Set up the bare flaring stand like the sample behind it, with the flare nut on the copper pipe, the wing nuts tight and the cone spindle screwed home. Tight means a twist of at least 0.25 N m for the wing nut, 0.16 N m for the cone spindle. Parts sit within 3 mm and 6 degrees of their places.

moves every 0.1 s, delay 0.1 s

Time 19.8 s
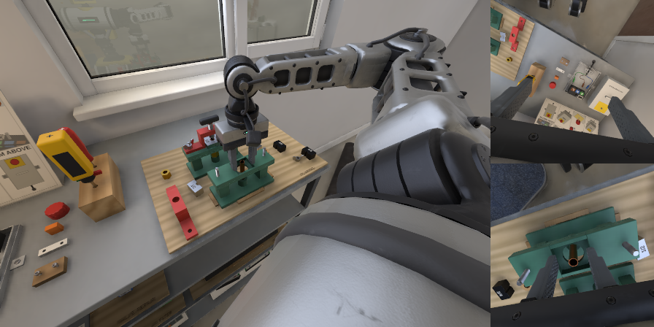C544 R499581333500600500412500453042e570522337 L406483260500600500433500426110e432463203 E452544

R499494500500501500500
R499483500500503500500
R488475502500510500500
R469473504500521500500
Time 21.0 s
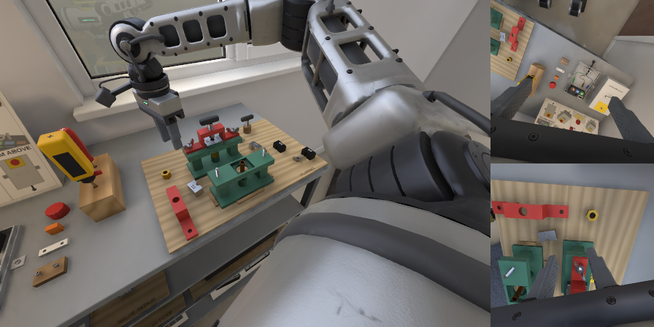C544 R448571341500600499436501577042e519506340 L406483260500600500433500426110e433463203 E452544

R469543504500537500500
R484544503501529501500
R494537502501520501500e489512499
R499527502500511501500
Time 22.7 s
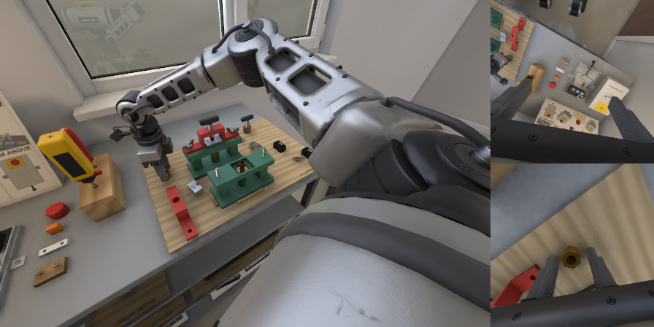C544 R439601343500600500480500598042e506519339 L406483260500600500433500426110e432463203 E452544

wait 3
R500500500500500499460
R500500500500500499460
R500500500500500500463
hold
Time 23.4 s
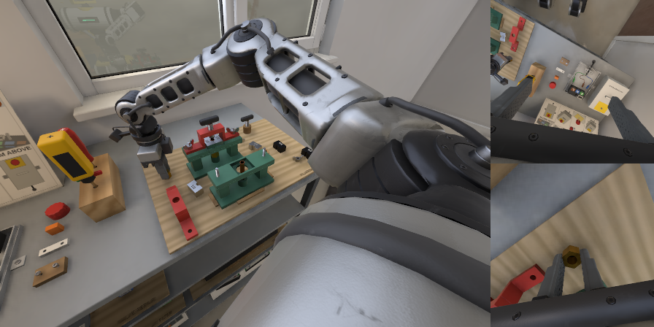C544 R439601343501600500480500598023e505519338 L406483260500600500433500426110e432463203 E452544

R500493500500502500500
R500481499500504500500
R502465499500508500500
R505450499500514500500
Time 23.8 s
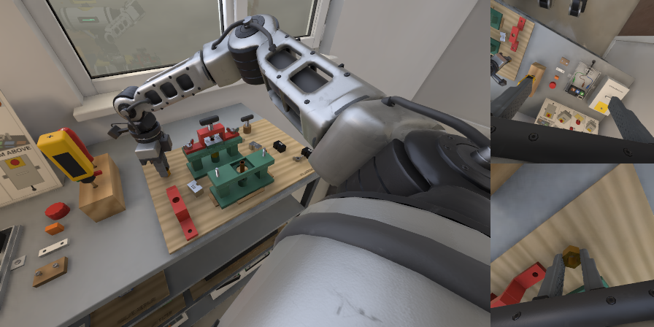C544 R439595343500600500484500599023e507514338 L406483260500600500433500426110e433463203 E452544

R511442498500520500500
R521441496500525500500e526465496
R535452493500528500500
R549470491499529499500
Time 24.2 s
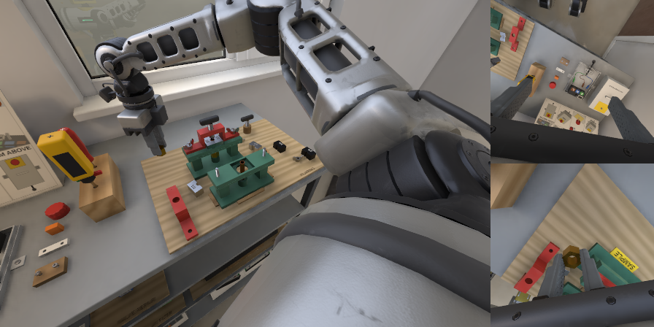C544 R444573342500600501512499599023e515503338 L406483260500600500433500426110e433463203 E452544

R559486491499529499500e558495506
R562495492500529499500e563508506
R564500491500529499500e564520504
R566503489499527499500
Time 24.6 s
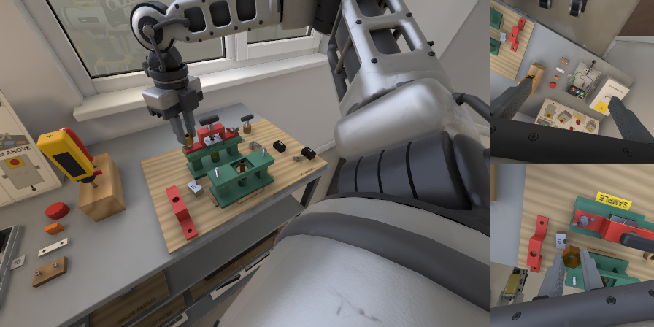C544 R472563338500600501558499581023e547502340 L406483260500600500433500426110e432463203 E452544

R560509489499523499500e559532495
R549517491500519499500
R534521495500514499500
R517520498500508499500
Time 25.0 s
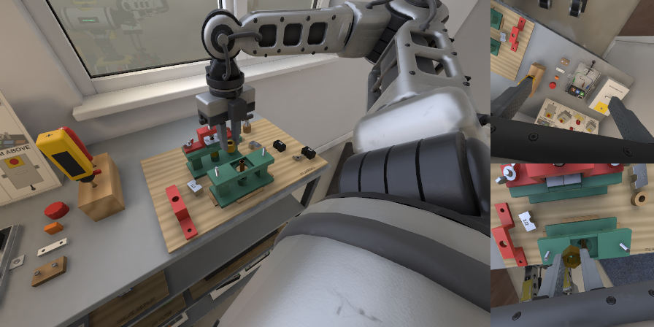C544 R493567334500600501580500560023e565513337 L406482260500600500433500426110e432463203 E452544

R506515499500503499500
hold
R500502500
hold
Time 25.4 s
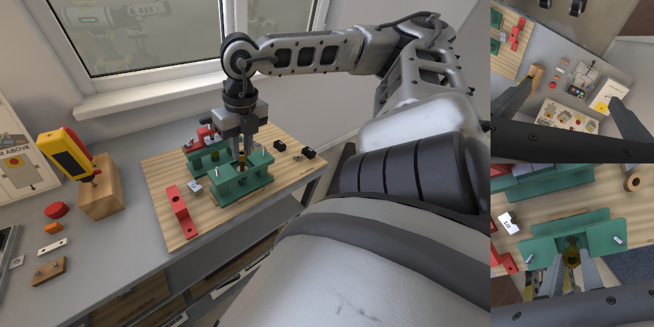C544 R498573333501600501584499554023e570517336 L406482260500600500433500426110e433463203 E452544

hold
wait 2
R501502500
R501504501499501501500
R501505501e503508500
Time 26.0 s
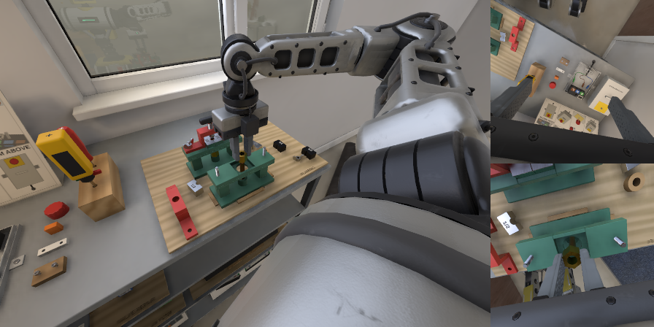C544 R498574333500600500584499554023e570518337 L406482260500600500433500426110e433463203 E452544

R501506501
R501506500
R500505500
R500505500
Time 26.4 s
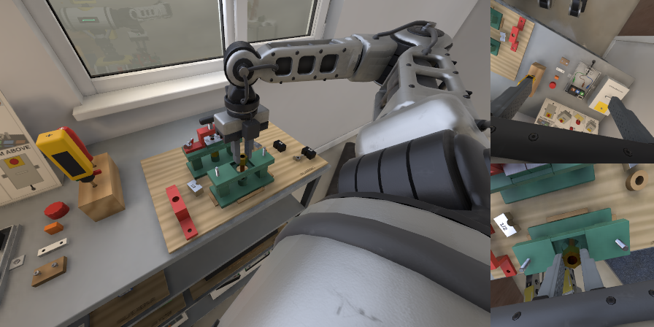C544 R499576334500600500584500554023e571520336 L406482260500600500433500426110e433463203 E452544

R500506500
R500506499
R500505499
R500505500
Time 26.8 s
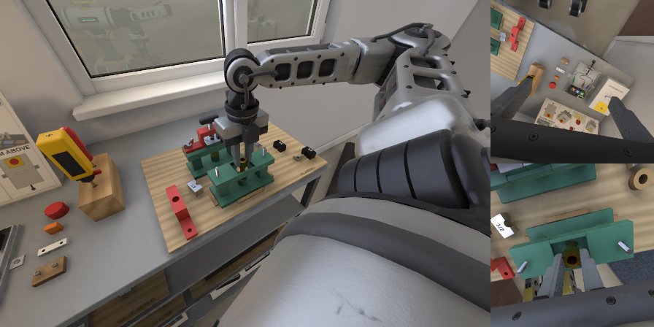C544 R499579333500600500584500554023e571521337 L406482260500600500433500426110e433463203 E452544

R500505501
R500505501
R500505500
R500505500
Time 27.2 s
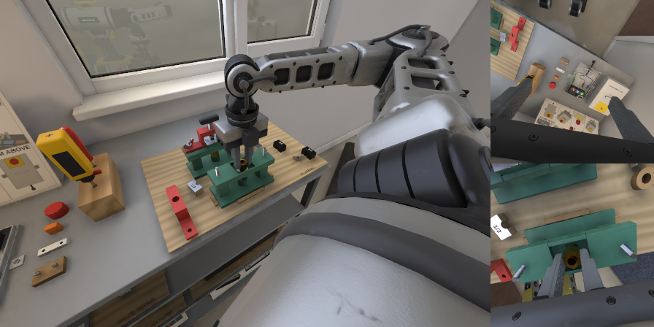C544 R499582334500600500584500554023e571521337 L406482260500600500433500426110e433463203 E452544

R500505500
R500505500
R500505500
R500504500
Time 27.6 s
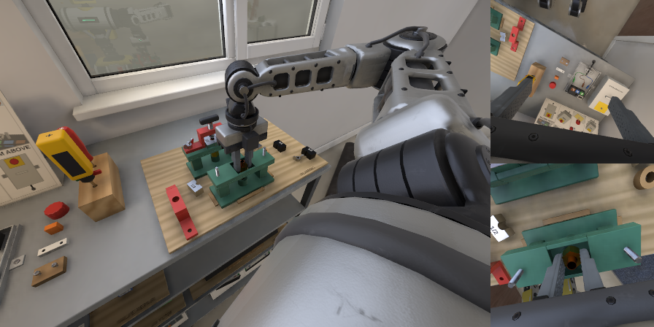C544 R499584334500600499584500554023e570522337 L406482260500600500433500426110e433463203 E452544

hold
hold
R500500500 Le507498502
hold
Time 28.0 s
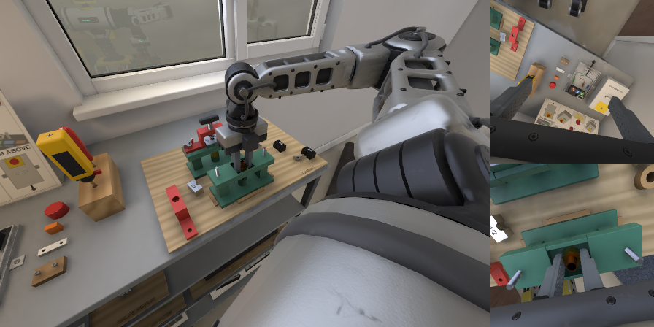C544 R499584334500600500584500554023e570522337 L406483260500600500433500426110e434463204 E452544

hold
hold
hold
R500500500500500500514
R500500500500500500506
